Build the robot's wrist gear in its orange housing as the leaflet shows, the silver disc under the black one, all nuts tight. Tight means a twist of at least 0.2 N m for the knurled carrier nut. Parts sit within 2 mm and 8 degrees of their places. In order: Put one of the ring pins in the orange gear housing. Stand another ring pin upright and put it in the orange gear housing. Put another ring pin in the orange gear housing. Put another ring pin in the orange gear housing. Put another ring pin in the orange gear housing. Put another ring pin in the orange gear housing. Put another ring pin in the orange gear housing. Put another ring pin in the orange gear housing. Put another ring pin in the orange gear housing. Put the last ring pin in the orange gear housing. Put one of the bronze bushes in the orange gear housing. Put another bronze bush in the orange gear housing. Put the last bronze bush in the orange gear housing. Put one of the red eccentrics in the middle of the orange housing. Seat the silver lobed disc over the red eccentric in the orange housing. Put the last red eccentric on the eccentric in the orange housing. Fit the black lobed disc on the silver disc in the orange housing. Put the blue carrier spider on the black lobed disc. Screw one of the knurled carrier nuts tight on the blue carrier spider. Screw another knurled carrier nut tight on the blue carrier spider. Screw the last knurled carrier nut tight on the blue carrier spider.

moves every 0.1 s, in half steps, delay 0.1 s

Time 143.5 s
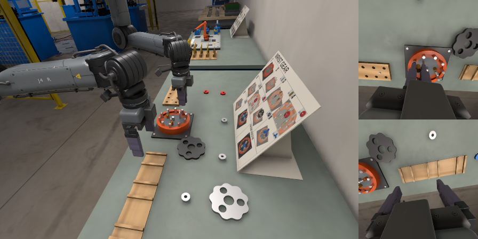C536 R467591346500600500482500402094e381538346 L493603413500600500470500405013e432544476

L484502484
L492504493
L498508499
L500510500
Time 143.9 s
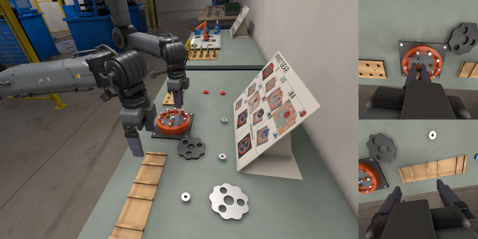C536 R467591346500600500482500402094e381538346 L491604411500600500470500405013e433544477

L502506501
L502502501
hold
hold
hold
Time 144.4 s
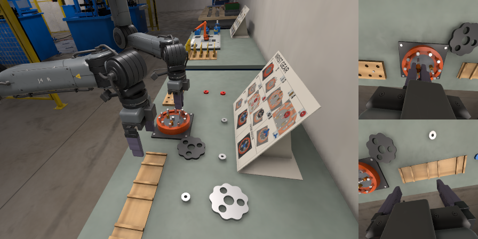C536 R467591346500600500482500402094e381538346 L491605411500600500470500405013e433544477

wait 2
L498508499
L497518501
L499528502
L500534500
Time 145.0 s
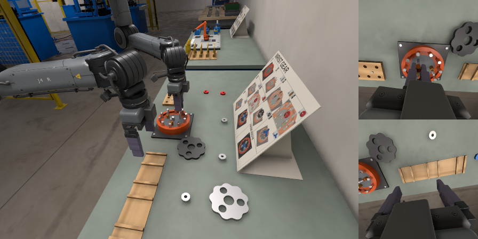C536 R467591346500600500482500402094e381538346 L491608411500600500470500405013e435544479

L500536500
L500534500
L500528500
L500522500
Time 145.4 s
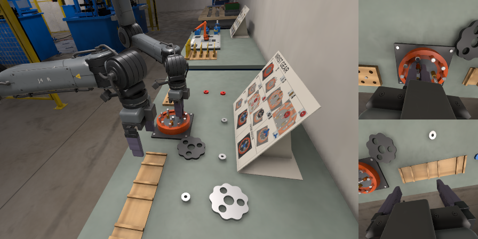C536 R467591346500600500482500402094e381538346 L491616411500600500470500405013e439544481

L500514500e513498505
L500504500e509500503
hold
hold
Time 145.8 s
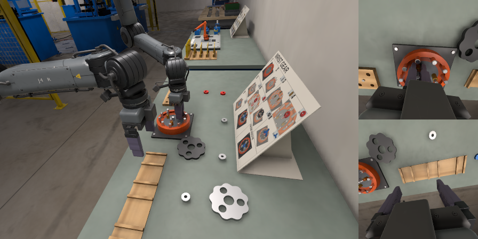C536 R467591346500600500482500402094e381538346 L491617411500600500470500405013e441544481

L500500500500500500510
L500500500500500500509
hold
hold
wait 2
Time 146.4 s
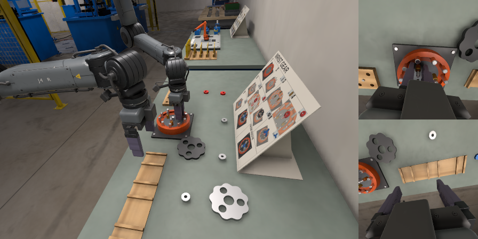C536 R467591346500600500482500402094e381538346 L491617411500600500470500405022e441544481

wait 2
L500488500
L500470500
L502446505500502500500
L508430513500504500520
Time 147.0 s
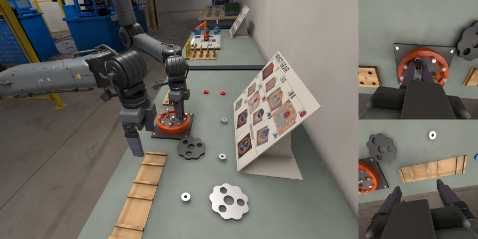C536 R467591346500600500482500402094e381538346 L491613412500600500470500405022e437544479

L520438534500508500500
L531454557500512500500
L542476576502516501500
L548492584502518501500
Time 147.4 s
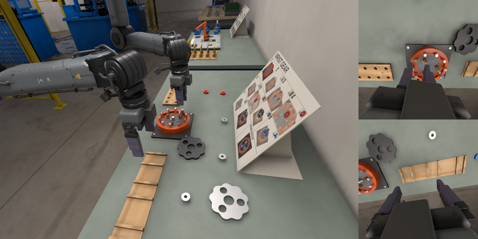C536 R467591346500600500482500402094e381538346 L496600421500600499463499407042e428544475

L549498586500520500500
L549500586500520500500
L549500586501518498500
L551500587503518499500
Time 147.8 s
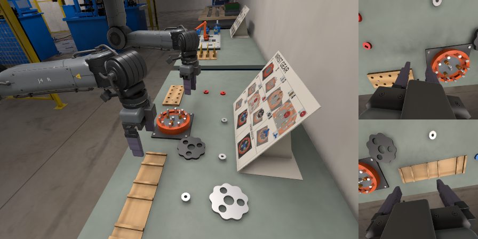C536 R467591346500600500482500402094e381538346 L507600440500600499449499414042e429544473

L551500587502520501500
L551502585500520500500
L549506586501518498500
L548514588503518499500
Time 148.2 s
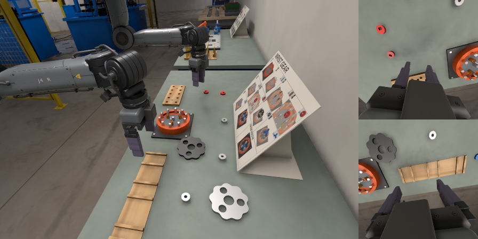C536 R467591346500600500482500402094e381538346 L518600460500600499437499422042e436544472

L546532581502518501500
L541550571500516500500e553494579
L529562550500512500500e542490593
L517564531500506500500
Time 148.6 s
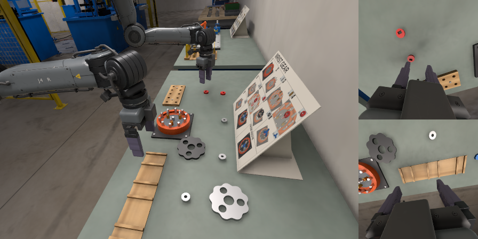C536 R467591346500600500482500402094e381538346 L527609477500600500427499431042e447542487

L504550512
L499532502
L499516497
hold
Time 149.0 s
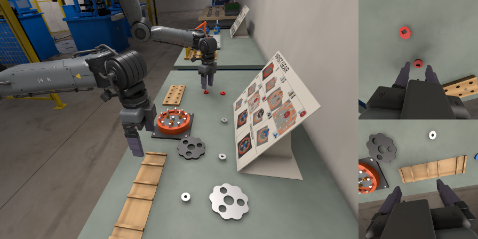C536 R467591346500600500482500402094e381538346 L529619479499600500426499432042e449541494

hold
hold
hold
L500506500
L498514499
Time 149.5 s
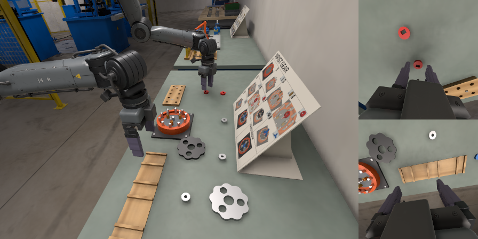C536 R467591346500600500482500402094e381538346 L529619479500600500426499432042e449541495

L499524502
L499532502501498498500
L500528500501498498500
L498518499
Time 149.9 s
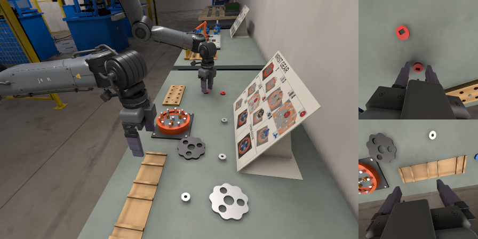C536 R467591346500600500482500402094e381538346 L529625479500600500427500432042e450540498

L500508500
hold
hold
L500500500500500500460
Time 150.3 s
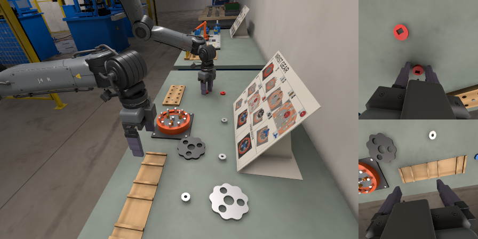C536 R467591346500600500482500402094e381538346 L528627480500600500427500432042e451540498

L500500500500500500460
L500498500500500500460
hold
L501500498500500500465
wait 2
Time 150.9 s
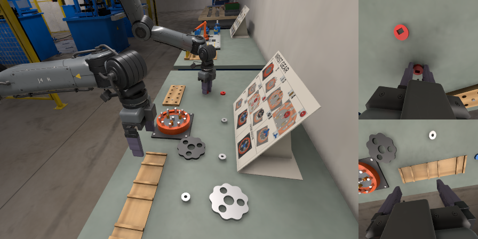C536 R467591346500600500482500402094e381538346 L529626479500600500427500432026e451540498

L498502499
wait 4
L496494494500502500500
L490484486500504500500
L484468473500510500500
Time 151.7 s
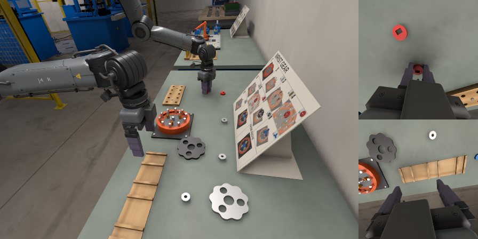C536 R467591346500600500482500402094e381538346 L527625478500600500426500433026e449540497

L476454460500514500500
L469440447499518502500
L463434441499522502500
L462438438502522501500
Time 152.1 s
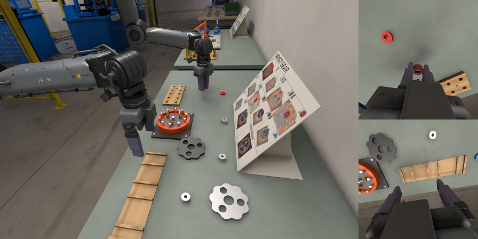C536 R467591346500600500482500402094e381538346 L521612467501600499417500444026e442543487

L460446438502522501500
L461462436499524502500
L461476436499524502500
L460488438500522500500
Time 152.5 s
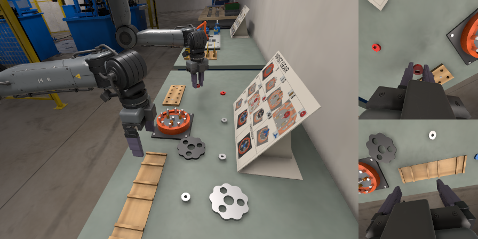C536 R467591346500600500482500402094e381538346 L512603453500600500409500459026e434544473

L460498438500522500500
L460500438500524500500
L461500436500524500500
L461500436499522502500
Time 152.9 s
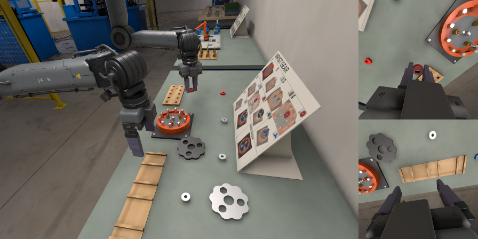C536 R467591346500600500482500402094e381538346 L503602439501600500403501476026e431544474

L460500438499522502500
L461500436498524499500
L460500438498522499500
L462500438500522500500
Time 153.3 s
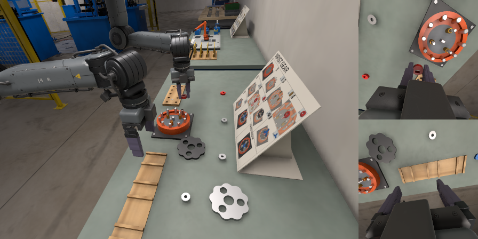C536 R467591346500600500482500402094e381538346 L494602425501600500400501494026e430544474

L462500437500522500500
L463502441499522502500
L464506445499520502500
L471514454500516500500
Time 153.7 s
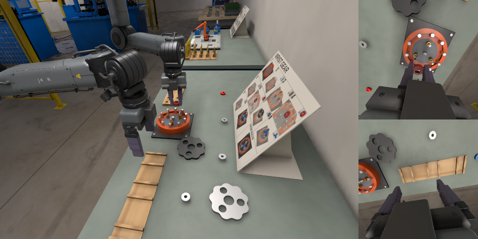C536 R467591346500600500482500402094e381538346 L485603410500600500401500512026e433544472

L482524466498512499500
L489532482497508501500
L496536494
L498528499
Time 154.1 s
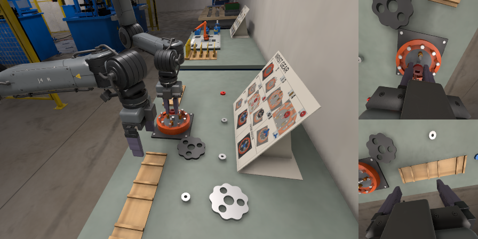C536 R467591346500600500482500402094e381538346 L483610407500600500401500517026e443543477

L500516500
hold
hold
L500500500
hold
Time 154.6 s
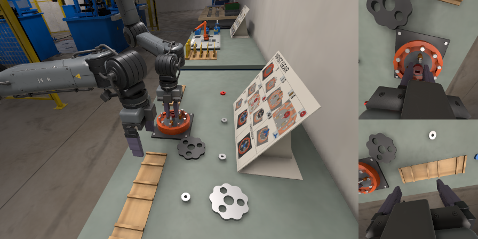C536 R467591346500600500482500402094e381538346 L483612407500600499401500516026e445543478

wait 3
L499506502501500498500
L499514502501502498500
L501522503
L502526501
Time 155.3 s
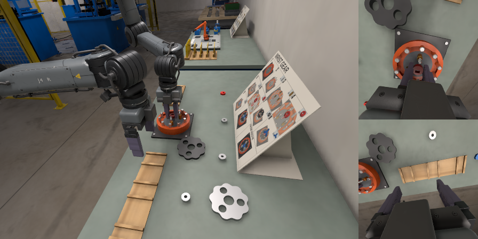C536 R467591346500600500482500402094e381538346 L483614407501600500402501517026e448543481

L502524501
L502520501
L500510500500500500500
L500502500
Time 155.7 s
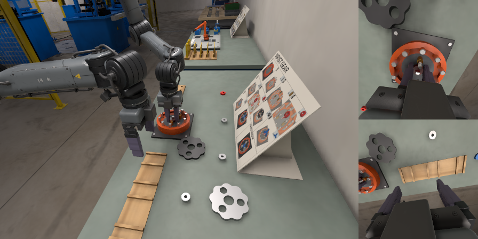C536 R467591346500600500482500402094e381538346 L483619407501600500402501517026e451542482

hold
hold
L500502500500500500510
L500502500500500500508
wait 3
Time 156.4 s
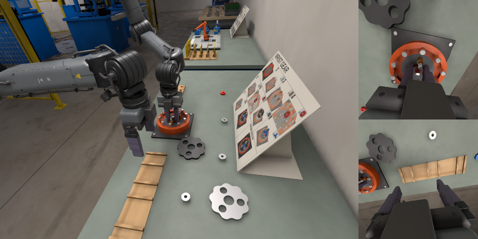C536 R467591346500600500482500402094e381538346 L483619407501600500402501517036e451542482

hold
hold
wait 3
R502500507500490500460 L500486500
R507500517500476500460 L500468500
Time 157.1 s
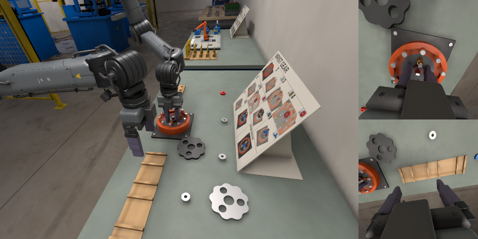C536 R467591346500600500485500401094e381538346 L483618407501600500402501517034e451542482

R511500529501456498460 L502446505
R516500541501440498500 L506432513500500500496
R519500551500430500500 L507442522
R519500551500426500460 L507462523501500503500e433502467
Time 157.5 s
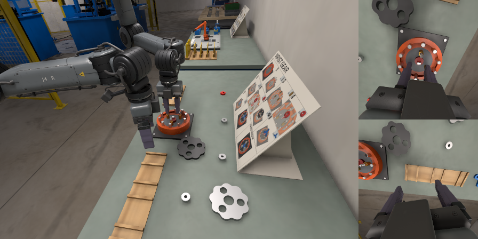C536 R471591356500600500535500406064e383538345 L485604410500600499402501517034e437544474

R519500551500426500460 L505482516e462500483
R520500553500426500467 Le489500496
R521500551500426500500
R521500551503426499500 L502500501
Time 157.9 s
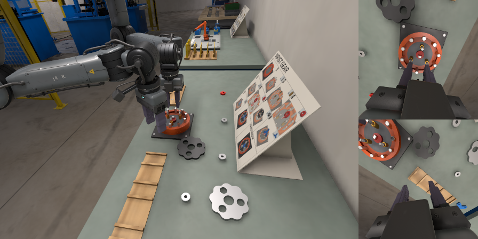C536 R475591366500600499576500435042e388540345 L485603412500600499401500517030e432544472

R517508548502430501500
R516518546500436500500
R514536534501452498500
R508552520501472498500
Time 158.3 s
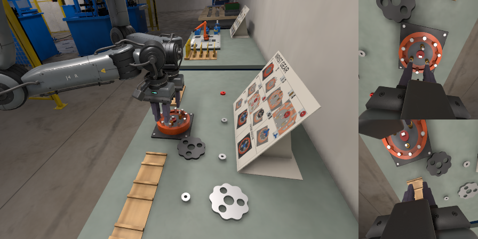C536 R479597376500600500598500479024e392541349 L485603412500600500402500517030e432544472

R503548510500488500500
R501532503
R500516500
R498504499
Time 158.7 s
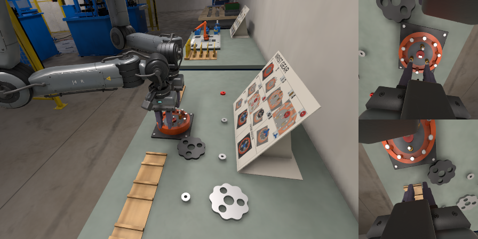C536 R479603377500600500598500483024e392542351 L485603412500600500402500517030e432544472

hold
hold
B500499501
B499495505
B498487513
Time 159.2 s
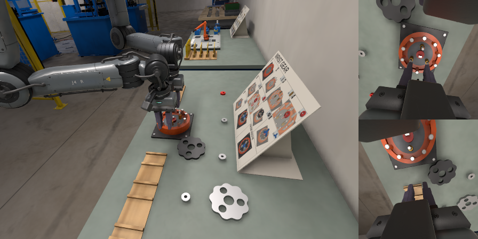C536 R479603377500600500599500483024e392542350 L485603412500600500401500517030e431544471

B498478523
B497468533
B496460542
B496452549
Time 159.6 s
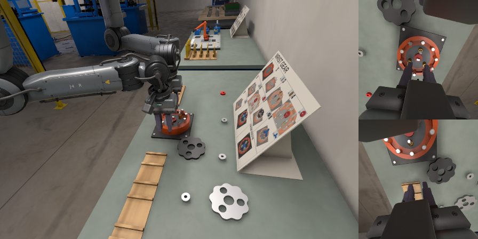C536 R479603372500600500600500491024e396542336 L483603407500600499400500509030e423544460

B496446555
B496441560
B496437565
B496435568
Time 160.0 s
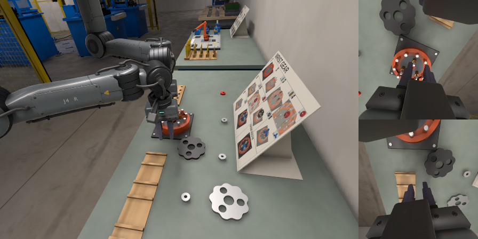C536 R481603360500600500600500508024e406542309 L478603395500600499400500491030e410544436

L501500498 B496434569
B496433568
B496435567
B496438564
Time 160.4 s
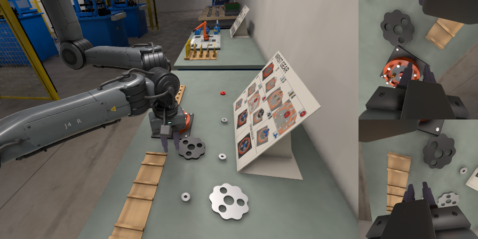C536 R487603347500600500596500529024e424542281 L476603380500600499405500470030e401544406

B496442560
B496447555
B496454549
B497461540
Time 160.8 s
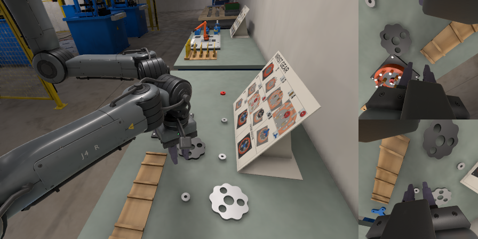C536 R494603336500600500588500548024e443542262 L478603366500600499412500452030e398544381

B497469532
B497478523
B498487513
B500495506
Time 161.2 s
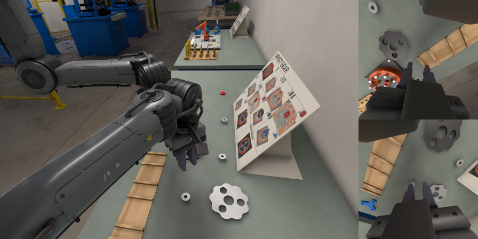C536 R497603332500600500584500554024e452542254 L479603362500600499416500446030e398544370

B500494507
B498486515
B497475525
B496466534
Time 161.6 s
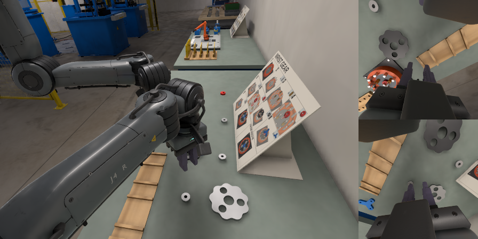C536 R499603332500600500582500557024e458542251 L479603360500600499418500443030e399544363

B496458543
B496451551
B496445557
B496440561
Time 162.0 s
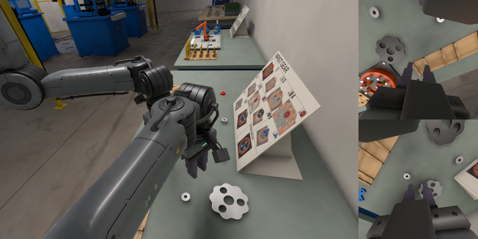C536 R506603325500600500573500568024e478542239 L482603351500600499427500432030e403544341

B496437565
B496435568
B496434570
B496433569
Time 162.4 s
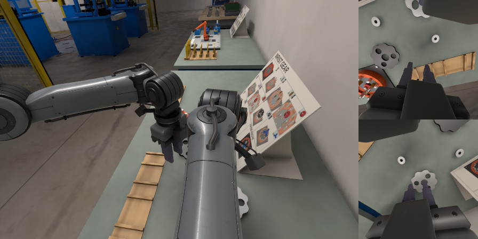C536 R518603318500600500558500582024e509542228 L489603339500600499442500418030e413544313

B496435568
B496438565
B496442560
B496447554
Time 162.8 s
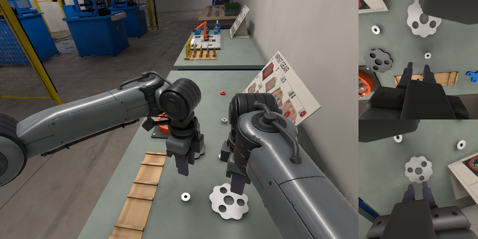C536 R531603314500600500540500592024e540542224 L499603328501600499461500408030e430544288

B496454548
B497461541
B497469532
B498478523
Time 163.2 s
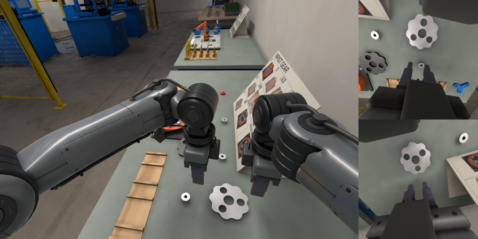C536 R540603313500600500526500596024e560542225 L506603322501600499474500403030e442544274

B499488514
hold
hold
hold
